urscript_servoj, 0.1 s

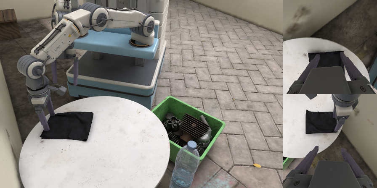R joints -22 16 129 -24 16 40, 668 -56 427, 37 3 -93, 8 -100 0, 78. L joints -25 64 51 0 65 -49, 814 -64 339, 0 0 -100, -96 -27 0, 70. Torso joints 163. Camera 1322 392 960, -77 -14 -62, -21 98 4
servoj([-0.3891, 0.2749, 2.2465, -0.4235, 0.2786, 0.6920]) # right
rq_move(7) # right
servoj([-0.4388, 1.1190, 0.8924, -0.0046, 1.1327, -0.8544]) # left
rq_move(30) # left
set_torso([0.163])

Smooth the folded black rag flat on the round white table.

servoj([-0.4360, 1.1323, 0.8729, -0.0047, 1.1391, -0.8573]) # left
rq_move(21) # left
